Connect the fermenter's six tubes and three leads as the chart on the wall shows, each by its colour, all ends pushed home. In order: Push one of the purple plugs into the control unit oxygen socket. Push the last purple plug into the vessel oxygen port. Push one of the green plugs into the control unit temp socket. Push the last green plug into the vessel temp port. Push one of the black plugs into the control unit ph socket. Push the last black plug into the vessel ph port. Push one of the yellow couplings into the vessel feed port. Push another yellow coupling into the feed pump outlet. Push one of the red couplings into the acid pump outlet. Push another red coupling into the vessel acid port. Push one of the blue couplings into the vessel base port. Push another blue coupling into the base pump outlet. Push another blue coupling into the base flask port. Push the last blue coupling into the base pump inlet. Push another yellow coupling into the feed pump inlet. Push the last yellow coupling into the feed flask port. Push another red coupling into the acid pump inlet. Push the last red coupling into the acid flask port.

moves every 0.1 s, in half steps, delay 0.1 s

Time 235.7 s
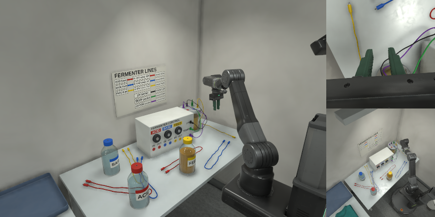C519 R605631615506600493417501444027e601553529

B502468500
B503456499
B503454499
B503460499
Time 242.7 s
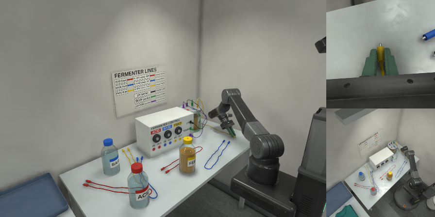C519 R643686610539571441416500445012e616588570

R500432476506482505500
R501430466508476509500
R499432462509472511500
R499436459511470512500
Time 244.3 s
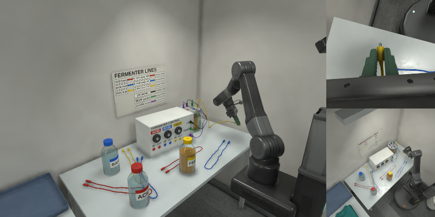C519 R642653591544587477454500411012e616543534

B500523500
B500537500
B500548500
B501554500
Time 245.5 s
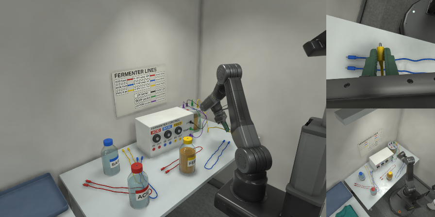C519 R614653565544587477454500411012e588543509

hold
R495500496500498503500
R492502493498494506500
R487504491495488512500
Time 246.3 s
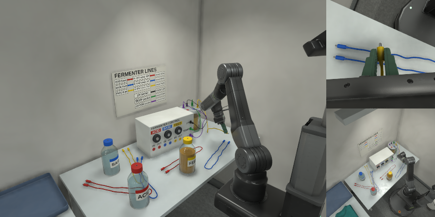C519 R609656563533592478471488405012e589541506

R475506483492476525500
R476506482490476523500
R475506480491476522500
R473506482493476523500
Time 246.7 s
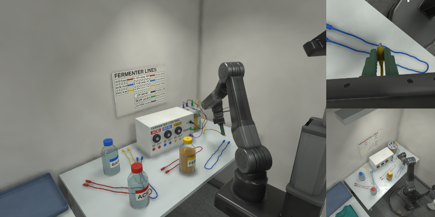C519 R603658559521595477492478403012e589540504

R473504482494474524500
R472504483497474524500
R471506485500474524500
R469504486503474524500
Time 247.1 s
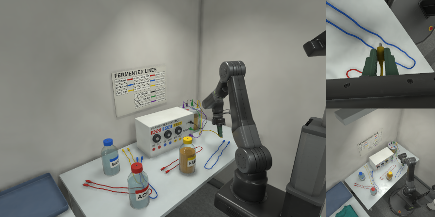C519 R597659556508597477516476404012e590539502

R469504486503476524500
R471504485503474524500
R469504486503474524500
R468502488503474524500
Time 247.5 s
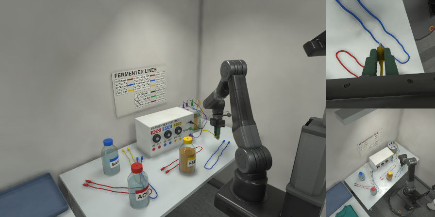C519 R590661553494598480539483409012e591537500

R468500491504474522500
R470500492507474522500
R470502492510476522500
R468500494511476521500
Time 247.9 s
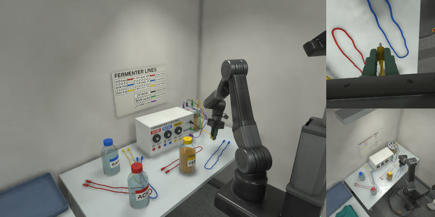C519 R583661552481597482558496419012e591536499

R468498494514474520500
R468500494514474520500
R467500492514476520500
R468500494515476519500
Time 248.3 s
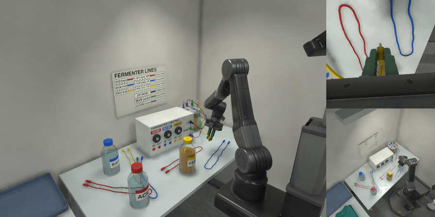C519 R576662551470594487572514432012e591535497

R470498495517476520500
R472496499518476519500
R473496500521476516500
R476498500522478514500
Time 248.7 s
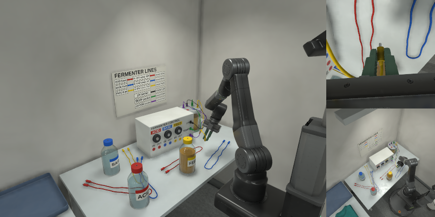C519 R569661551459591494580533450012e592535496

R476500500523478513500
R476498503523478513500
R476498503523478513500
R476498503525480511500
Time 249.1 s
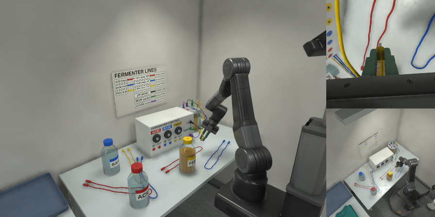C519 R564661552450587502583548471012e592534495

R476498503526480510500
R478498504527480508500
R482498505529480507500
R483498507530482505500
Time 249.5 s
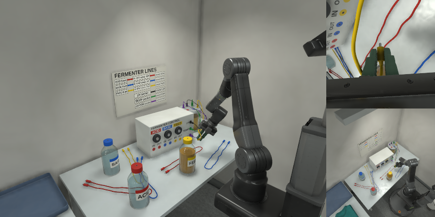C519 R559661553444582512582557495012e592534495

R485498508530482502500
R484500510531482501500
R482500508531482501500
R488502508530484500500
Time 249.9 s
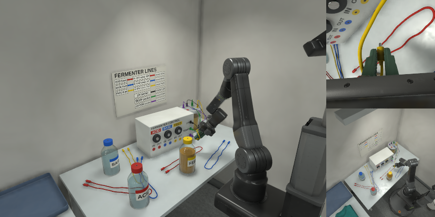C519 R555661555441577523580556520012e592534495

R492504509530484497500
R494506510532484494500
R494506510531486492500
R492506509529488491500
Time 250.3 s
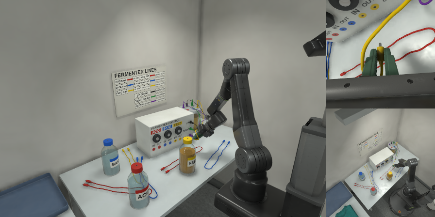C519 R554663558441573533579546541012e592535497

R489506512529488491500
R483510517525488493500
R476516521518492495500
R466524529511496496500
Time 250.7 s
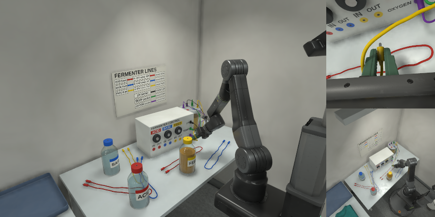C519 R550666562442570542578532554012e590538501

R460530537
R458530538
R461526532
R473518522
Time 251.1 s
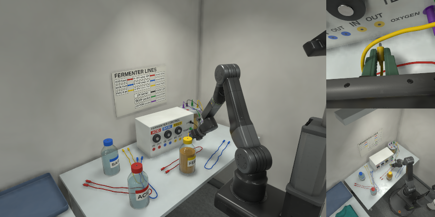C519 R541673570442570542577531555012e584545510

R484510512
hold
R498500499
hold
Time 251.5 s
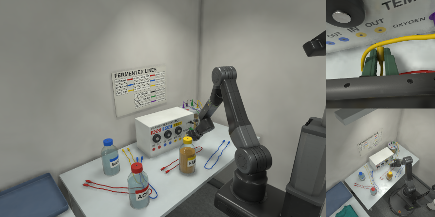C519 R539674572442569543577531555012e583546511

hold
hold
hold
R501498498
R503498500
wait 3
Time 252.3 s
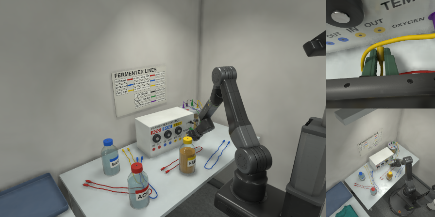C519 R539674572442569543577531555012e583546512

R493502505
R489504512
R488506514
R489504512
R489502512
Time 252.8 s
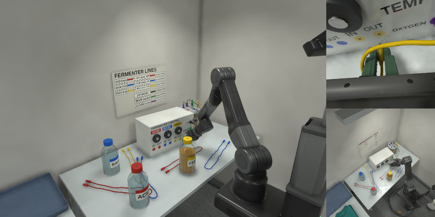C519 R537676575442569543577531555012e581549514

R488502511
R492500506
hold
hold
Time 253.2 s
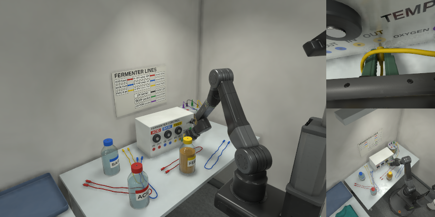C519 R535676577442569543577531555012e580549514

hold
hold
hold
R499498502
R496498505
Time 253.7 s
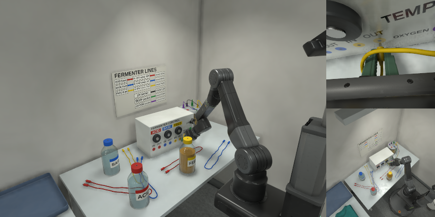C519 R535676577442569543577531555012e580550514

R495498506
R495498506
R495498506
R495498509501500498500
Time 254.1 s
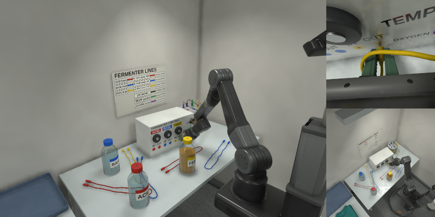C519 R534676579442569542577531555012e579550515

hold
hold
hold
hold
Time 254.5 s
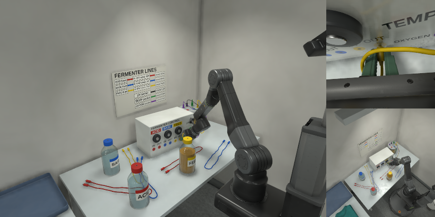C519 R534676579442570542577530556012e579550515

R493498508
R491500511
R491500513
R491500513
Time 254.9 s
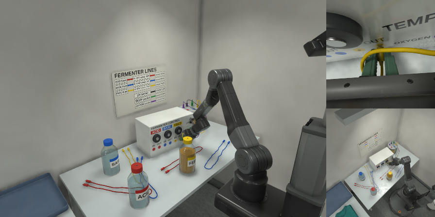C519 R533676580442570542577530556012e578550515

R494500510
hold
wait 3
R492500512
R491500513
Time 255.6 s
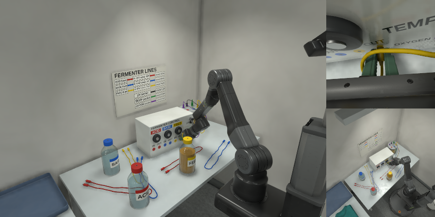C519 R533676580442570541577530556012e578550515

hold
hold
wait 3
R495500509
R496500505
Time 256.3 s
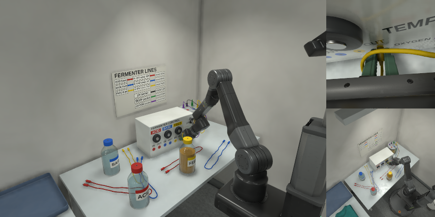C519 R533676580442570541577530556012e578550515

R500500500
R504500495
hold
hold
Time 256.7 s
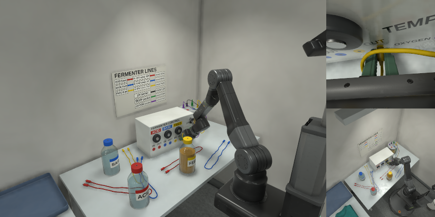C519 R533676580442569543577530556012e579550515

R504498495500500500500
hold
hold
R503500497500500500514
R501500498500500500507
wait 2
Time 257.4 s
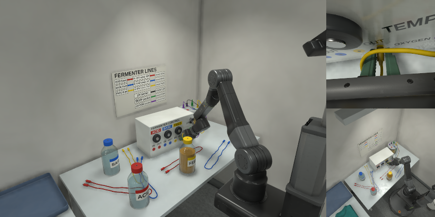C519 R533676580442569542577531556026e579550515

hold
hold
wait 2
R504496495
R507492492
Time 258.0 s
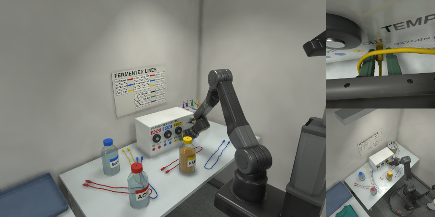C519 R533676580442569542577531556019e579550515

R511484488
R515478486
R520472483
R524470481
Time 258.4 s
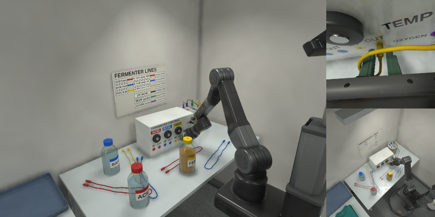C519 R536673578442569543577531556019e582547511

R524468481
R523468480
R522470482
R517474483
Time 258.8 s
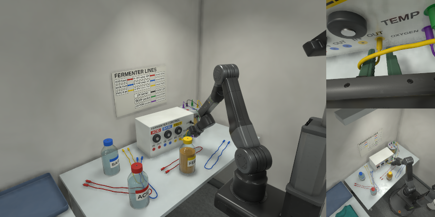C519 R542666574442569543577530556019e585541505

R512482486
R508488491
hold
hold
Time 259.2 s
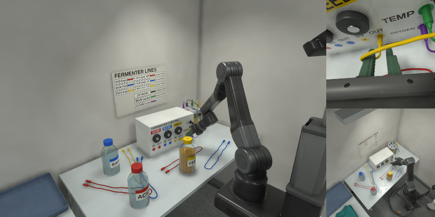C519 R544663572442569543577530556019e587539503

hold
R504498493497498497508
R506498490494496495500
R512498484489494491500
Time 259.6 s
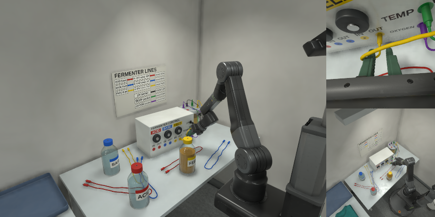C519 R545663571443571540577530556020e586539502

R517500478486492485500
R522500472482488481500
R523500467479486479500
R523498467477486477500
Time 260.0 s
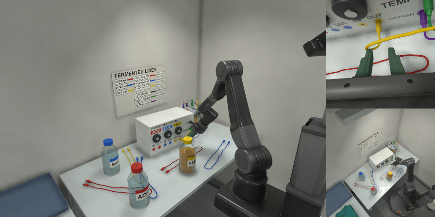C519 R549664566450583525576528559027e585537499

R522496469480486477500
R515492474486482480500
R507490474493478483500
R499486477499472489500
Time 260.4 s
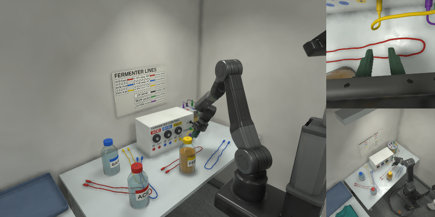C519 R553662560461592509571523566027e583536496

R490482478505468491500
R487480481507468492500
R485478481508468494500
R486478482508468494500
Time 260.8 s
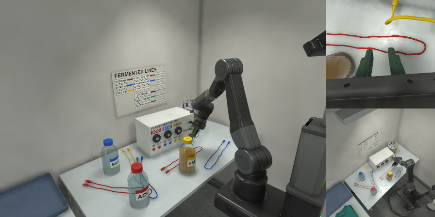C519 R550658556465594504554516583027e582534492

R486478482509468492500
R486480485509466492500
R486480485508466494500
R486480485508468494500
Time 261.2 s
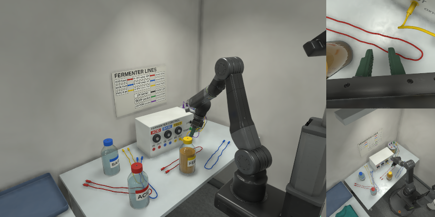C519 R547654553469595502531508595027e581532487

R488480484508468494500
R483480483507466495500
R478482483507466498500
R470486479503468503500
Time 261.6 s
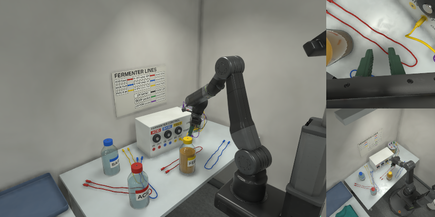C519 R543650550472596500506501600027e580531483

R466490472500468506500
R458494466499468507500
R454494462498468509500
R455494463495466509500
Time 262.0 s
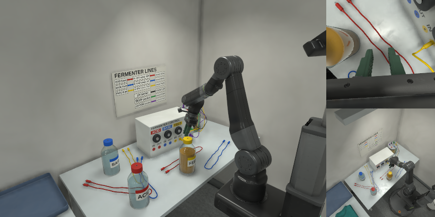C519 R534648543469595492481502598027e578531482

R458496466494466510500
R458494466495468512500
R457492465496468510500
R456494462496466510500
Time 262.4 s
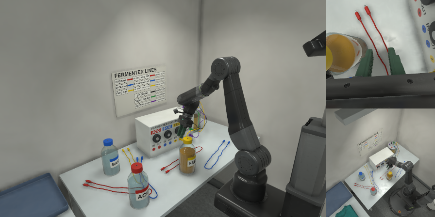C519 R524647535465592481457503590027e574532483

R456498462496466510500
R456498462496468510500
R456498462494468510500
R455504460494468510500
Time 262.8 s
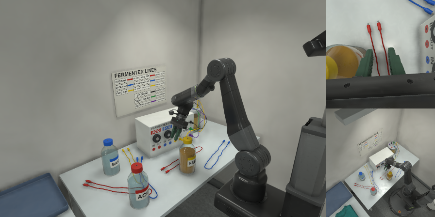C519 R514647527465588468435501576027e569534484

R450514456491470513500
R447528454488474514500
R449540455485476514500
R455554460485480511500
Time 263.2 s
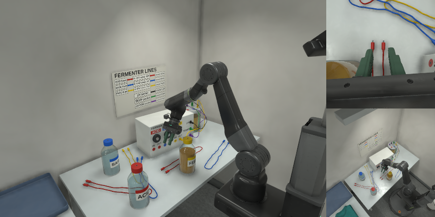C519 R503653517465581454420500560027e560540488

R465560470489486509500
R480562483493492508500
R494560495
R501556498
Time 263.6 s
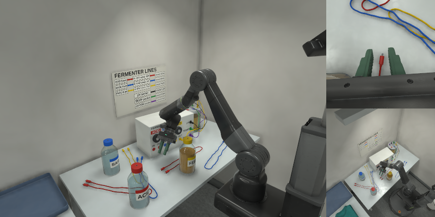C519 R497667513465577446416500554027e551549496

R503546497500500500500
R503532497
R503518500
R504508498
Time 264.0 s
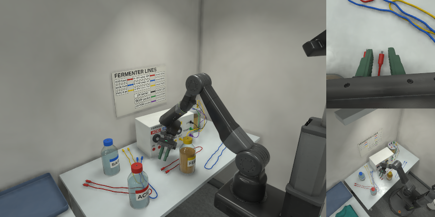C519 R498675513465577446416500554027e548553499

hold
R501498498
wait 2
R502504501
R502512501
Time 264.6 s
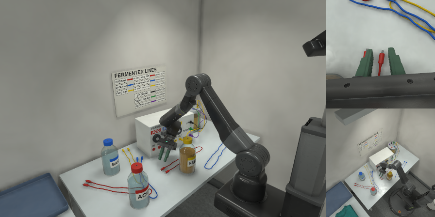C519 R498675513465577446416500554027e548554499

R503524503
R506534502500502500500
R506540505
R505538504
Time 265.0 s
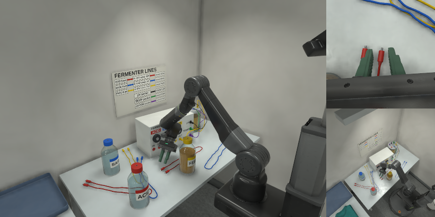C519 R499682514465577446416500555027e545558503

R503532500
R500524497500500500500
R500518494
R498512493
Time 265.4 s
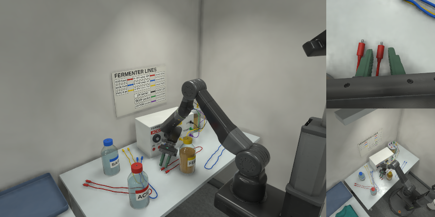C519 R499689514465577446416500555027e543562505

R498506493
hold
R501500498
hold
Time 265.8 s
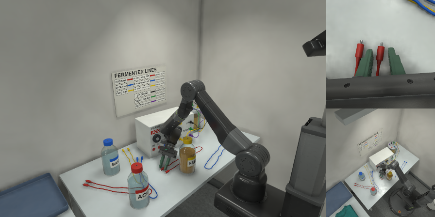C519 R498690513465577446416500555027e542563505

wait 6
R503500500
hold
hold
hold
R500498500500500500473
hold
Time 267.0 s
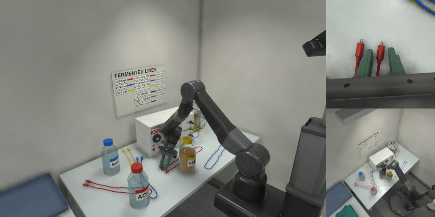C519 R498690513465577446416500555027e542563506

hold
hold
hold
hold
